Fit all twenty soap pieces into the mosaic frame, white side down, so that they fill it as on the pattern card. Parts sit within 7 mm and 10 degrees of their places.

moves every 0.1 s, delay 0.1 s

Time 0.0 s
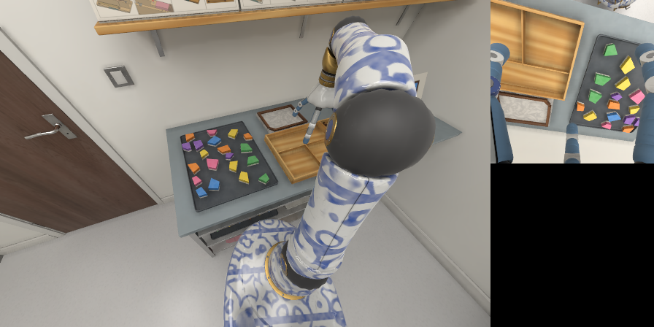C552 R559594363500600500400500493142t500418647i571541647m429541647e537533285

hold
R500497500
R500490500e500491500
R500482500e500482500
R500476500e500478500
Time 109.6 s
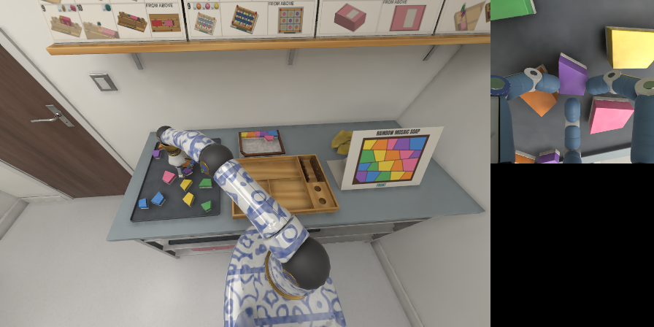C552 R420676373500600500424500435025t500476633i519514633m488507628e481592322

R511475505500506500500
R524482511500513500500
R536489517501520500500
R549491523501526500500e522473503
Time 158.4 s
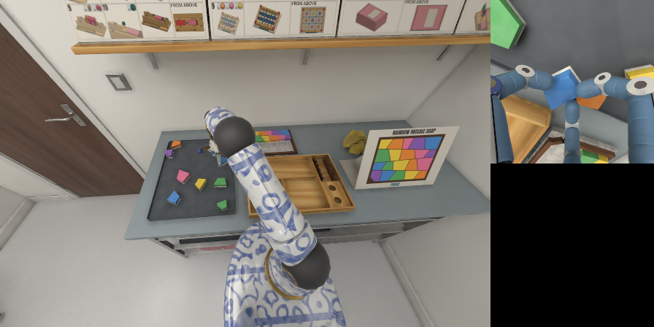C552 R471667387500600500488500599028t500469633i512507629m482510632e495566318

R555501540501486500500
R556500541501486500500i499498499
R555500540500485500500
R553499539500486500500
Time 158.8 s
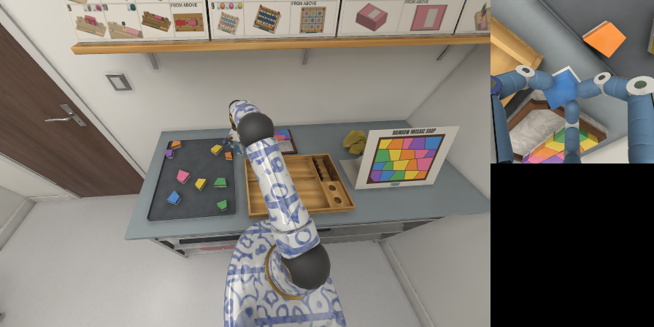C552 R495667405500600500467500594027t500469632i513507629m482510632e507572330

R548500537501487500500
R541501531501489500500
R530501522501492500500
R518501513501495500500
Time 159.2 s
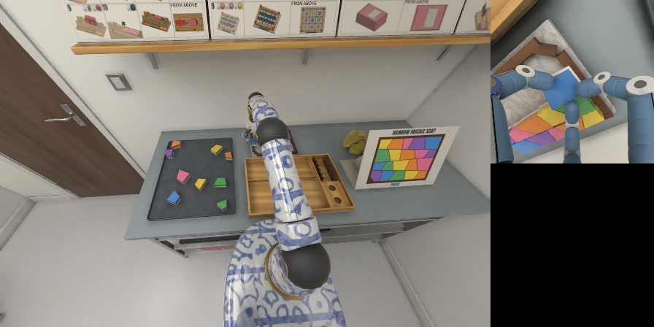C552 R514667419500600499450500587027t500469632i513506629m482510632e520584340

R508500505t500506497i500500501m504492495
Rt500505498i501501502m503494497
Ri501501501
Ri499501499
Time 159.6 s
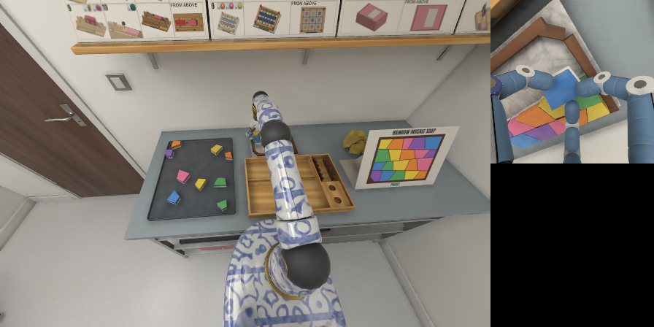C552 R518668422500600500448500585028t500469633i513507630m482510632e524588342

R499500501500501499500
R498502502
R498505503499501498500i499499499m504494496
R498506503498502498500
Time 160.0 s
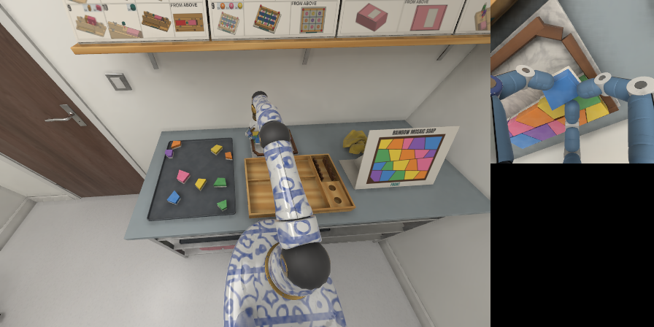C552 R517668422501600500448501586027t500469633i512507629m482510632e523589342

R498505503498502498500m504493496
R499505501
R500506500i500501500m503494497
R500505500
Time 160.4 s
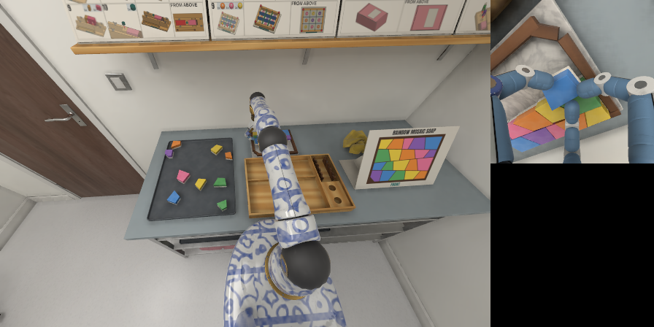C552 R516671423503600498450504587027t500469633i513507629m482510631e523596344

R501504501500501500500
R501504501
R501504500
R500504500i499499500
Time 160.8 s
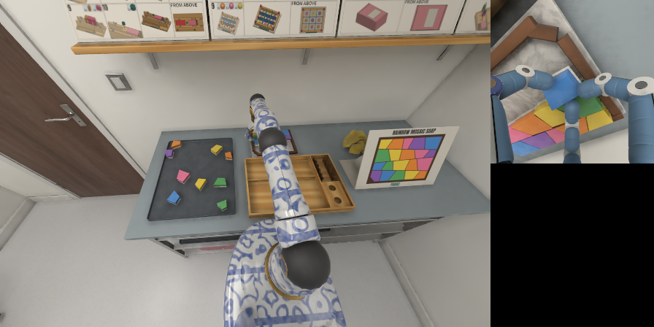C552 R517673423503600497451504587028t500469633i512508629m482510631e523597345

R499504501
R499504501
R500504500
R500503500
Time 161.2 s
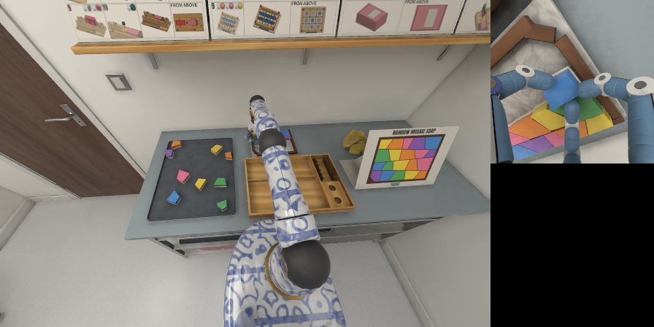C552 R516675424503600497451504587027t500469633i512507630m482510631e523599345

hold
R500500500
hold
hold
Rt500503499m502497499
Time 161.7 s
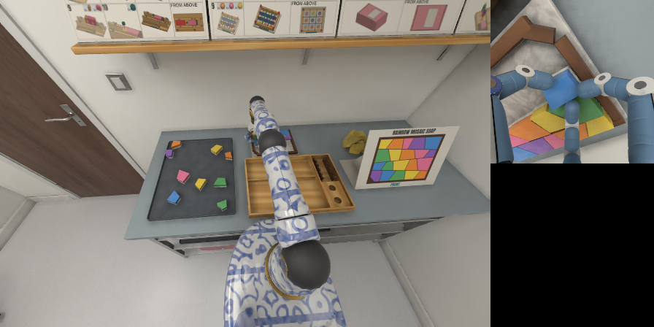C552 R516675424503600497451504587027t500469633i512507630m482510631e523599345

Rt500501500m501500500
Rt500499500i501501500m499500500
Rt500498502i502501500m498501500
Rt500497504i503502500m497501500
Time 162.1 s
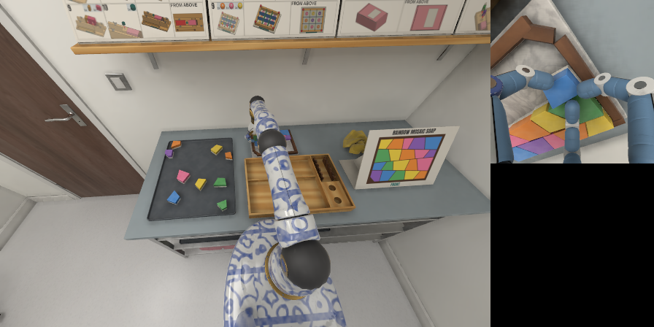C552 R516675424503600497451504587028t500469633i512508629m482510632e523599345

Rt500494508i512506502m490506502
Rt500496504i514508504
Rt500499500i512507504
Rt500502497
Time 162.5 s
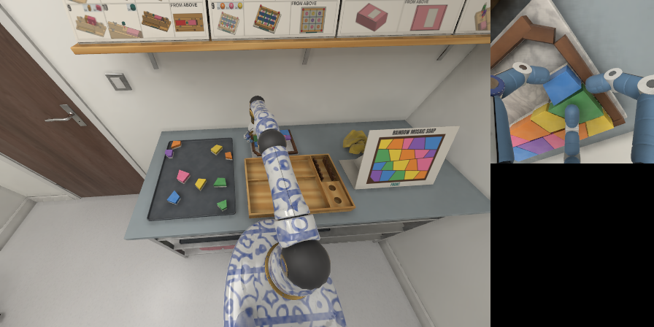C552 R516675424503600497451504587047t500464639i524514632m474515633e523599345

Rt500503496i503502501
Rt500502496
Ri501500500
R501498500t500500499
R501496500
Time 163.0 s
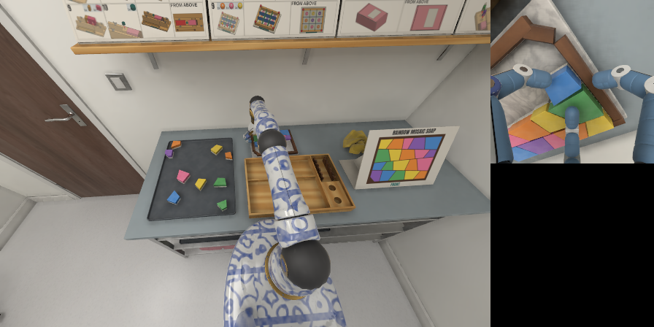C552 R516675424503600497451504587049t500467634i528516634m472516634e523599345

R500491498
R498487496500501500500
R494486488500503500500
R490491475500504500500e484455481
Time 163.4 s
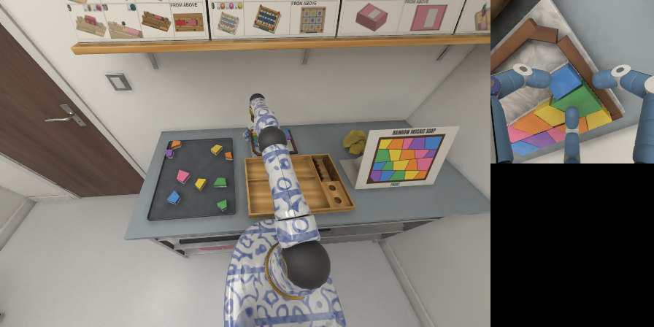C552 R516671422503600498452504588049t500467634i528516634m472516634e522596344

R484494459501506500500
R480495444501509500500
R477496436500510500500
R474498433499511501500
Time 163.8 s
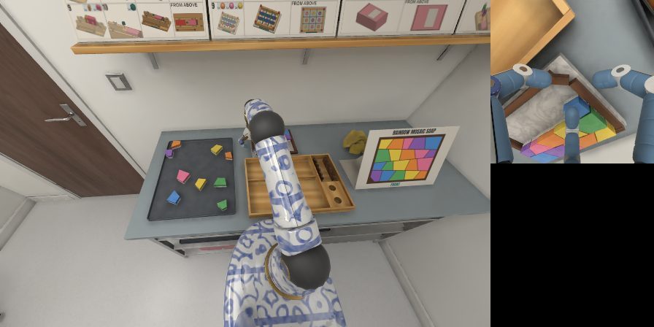C552 R509669403503600499462501592049t500467634i528516634m472516634e515573333

R472499433499511501500
R473499434499511500500
R474499435499511500500
R473501436499510500500
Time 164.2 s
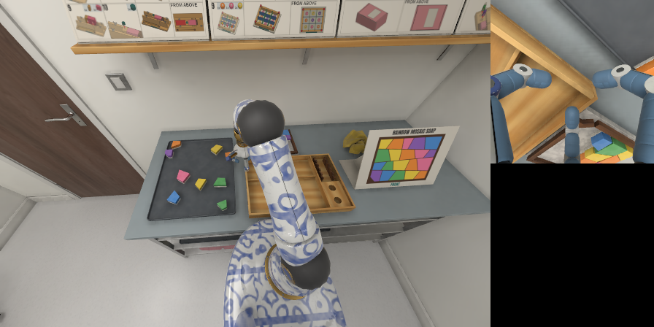C552 R498668375501600500477500597049t500467634i528516634m472516634e508555316

R472503435499510500500
R472504434499511501500
R473506437499510501500
R475508442499509500500
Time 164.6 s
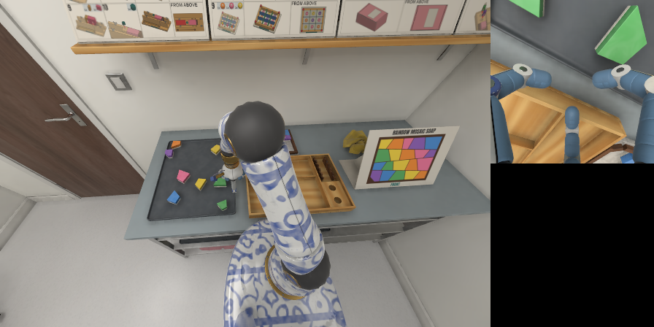C552 R486670347500600500492500600049t500467634i528516634m472516634e505546299

R480509453499508500500
R487507467499505500500
R494505482499503500500
R497502493
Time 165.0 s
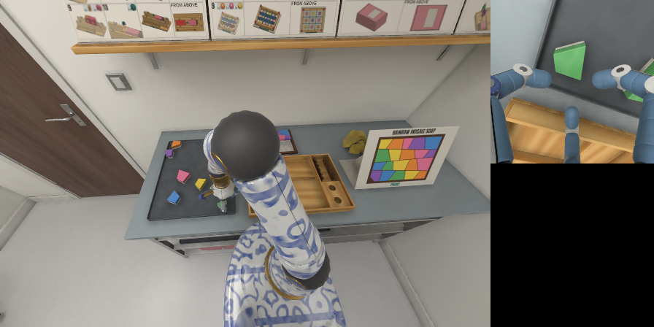C552 R479673329500600500502500600049t500467634i528516634m472516634e501543290

hold
R500500500
hold
R500504500t500499501i502501502m498502502
R500511501
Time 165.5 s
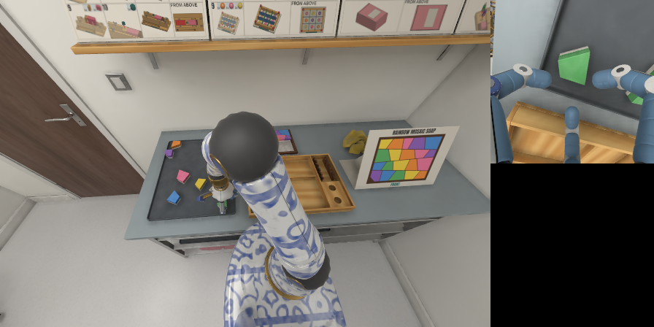C552 R478674328500600500503500600049t500467634i528516634m472516634e501543289

R501516501m498501502
R501516500
R501511500
hold
